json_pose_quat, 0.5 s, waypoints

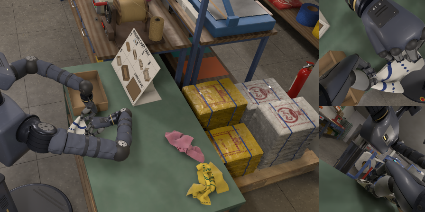R 355 -211 892, -47 38 -79, -62 49 61, 1, tips 16 32 125, 26 48 125, 7 49 127, -10 43 56, -22 41 51. L 428 -117 892, -45 35 -82, -64 51 57, 0, tips 14 -35 125, 22 -50 125, 6 -50 127, -10 -43 56, -22 -42 51. Base. Camera -457 -959 2270, 64 29 -72, 51 -85 11
{"right": {"position": [0.355, -0.211, 0.892], "rotation": [0.136, 0.413, -0.852, -0.291], "gripper": 0.001, "thumb": [0.016, 0.032, 0.125], "index": [0.026, 0.048, 0.125], "middle": [0.007, 0.049, 0.127], "ring": [-0.010, 0.043, 0.056], "little": [-0.022, 0.041, 0.051]}, "left": {"position": [0.428, -0.117, 0.892], "rotation": [0.133, 0.418, -0.858, -0.269], "gripper": 0.000, "thumb": [0.014, -0.035, 0.125], "index": [0.022, -0.050, 0.125], "middle": [0.006, -0.050, 0.127], "ring": [-0.010, -0.043, 0.056], "little": [-0.022, -0.042, 0.051]}, "base": [0.000, 0.000, 0.000]}

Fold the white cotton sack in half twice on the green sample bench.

{"right": {"position": [0.407, -0.252, 0.870], "rotation": [0.133, 0.417, -0.855, -0.279], "gripper": 0.000, "thumb": [0.017, 0.059, 0.115], "index": [0.020, 0.037, 0.121], "middle": [0.005, 0.036, 0.119], "little": [-0.021, 0.041, 0.051]}, "left": {"position": [0.481, -0.158, 0.870], "rotation": [0.127, 0.420, -0.861, -0.258], "thumb": [0.018, -0.060, 0.115], "index": [0.020, -0.040, 0.120], "middle": [0.005, -0.036, 0.119], "little": [-0.021, -0.042, 0.051]}}
